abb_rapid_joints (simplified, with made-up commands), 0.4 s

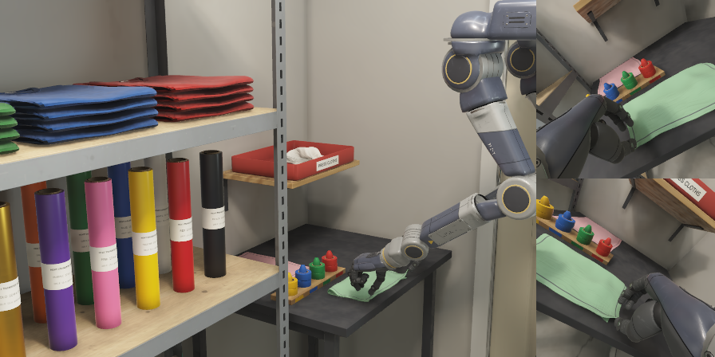R joints 5 -21 -25 73 -94 -15 102, 352 -62 797, 28 12 -95, 96 0 28, 21, tips 15 29 124, 24 66 126, 6 64 125, -10 41 62, -21 39 58. L joints -12 -24 6 79 38 -4 -27, 357 172 801, 24 -14 -96, -97 -1 -24, 19, tips 15 -30 124, 25 -64 126, 6 -64 125, -10 -41 64, -22 -40 56. Torso joints 773. Base. Camera -461 1659 1490, 59 -77 -22, -80 -61 -2
T_ROB_R: MoveAbsJ [5.2,-21.4,-25.3,73.2,-94.2,-14.7,102.3], v10, fine, tool0;
T_ROB_R: g_MoveTo 21.1;
T_ROB_R: Set_thumb [15.1,28.8,124.5];
T_ROB_R: Set_index [24.4,66.1,126.5];
T_ROB_R: Set_middle [6.3,63.7,125.0];
T_ROB_R: Set_ring [-9.9,41.0,61.7];
T_ROB_R: Set_little [-21.1,38.9,57.6];
T_ROB_L: MoveAbsJ [-12.0,-24.2,5.9,78.7,37.9,-3.9,-26.6], v10, fine, tool0;
T_ROB_L: g_MoveTo 19.3;
T_ROB_L: Set_thumb [15.1,-29.6,124.1];
T_ROB_L: Set_index [24.6,-64.0,126.0];
T_ROB_L: Set_middle [5.9,-63.9,124.9];
T_ROB_L: Set_ring [-10.2,-40.7,64.2];
T_ROB_L: Set_little [-21.9,-40.2,56.1];
Set_torso [773.1];
Set_base [0.0,0.0,0.0];

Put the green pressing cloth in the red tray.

T_ROB_R: MoveAbsJ [6.5,-24.2,-22.4,78.6,-68.9,-9.4,76.0], v60, fine, tool0;
T_ROB_R: g_MoveTo 24.7;
T_ROB_R: Set_thumb [14.9,26.8,124.1];
T_ROB_R: Set_index [23.6,66.7,124.7];
T_ROB_R: Set_middle [6.3,66.5,124.9];
T_ROB_R: Set_ring [-9.9,41.3,64.9];
T_ROB_R: Set_little [-21.2,39.3,59.9];
T_ROB_L: MoveAbsJ [-3.7,-25.6,2.4,83.6,33.9,-9.9,-26.5], v100, fine, tool0;
T_ROB_L: g_MoveTo 24.2;
T_ROB_L: Set_thumb [14.7,-27.0,124.3];
T_ROB_L: Set_index [23.6,-66.0,125.0];
T_ROB_L: Set_middle [6.4,-66.4,125.2];
T_ROB_L: Set_ring [-10.2,-40.7,66.2];
T_ROB_L: Set_little [-21.9,-40.2,58.1];
Set_torso [774.0];
Set_base [0.1,0.0,0.0];
